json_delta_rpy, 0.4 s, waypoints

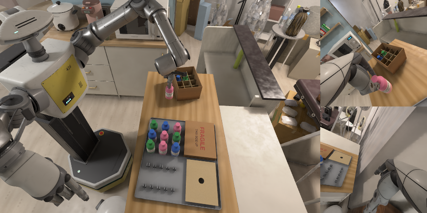R 475 -407 430, 0 0 -100, 98 -20 0, 71, tips 9 -10 133, 17 108 136, 6 47 81, -11 43 72. L 583 221 246, 0 -1 -100, 14 -99 0, 10, tips 15 -31 134, 16 -67 136, 7 -48 68, -11 -46 60. Base. Camera 737 -447 900, -19 59 -78, 95 30 0

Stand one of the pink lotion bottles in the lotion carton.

{"right": {"position": {"x": -0.4, "y": -0.3, "z": -0.2}, "thumb": {"thumb_x": 0.0, "thumb_y": 0.3, "thumb_z": 0.1}, "index": {"index_x": 0.5, "index_y": 4.6, "index_z": -1.3}, "middle": {"middle_x": -0.3, "middle_y": 0.1, "middle_z": 0.8}, "ring": {"ring_x": 0.0, "ring_y": 0.0, "ring_z": -0.1}}, "left": {"position": {"x": 50.9, "y": 137.6, "z": -2.0}, "rotation": {"roll": 0.4, "pitch": -0.3, "yaw": 0.0}, "grip": 0.00, "thumb": {"thumb_x": 1.0, "thumb_y": -15.1, "thumb_z": -4.1}, "index": {"index_x": 2.2, "index_y": 14.4, "index_z": -5.2}, "middle": {"middle_x": -0.1, "middle_y": 0.0, "middle_z": -0.1}, "ring": {"ring_x": 0.0, "ring_y": 0.2, "ring_z": 0.3}}, "base": {"forward": 0.0, "left": -0.1, "turn_left": 0.0}}
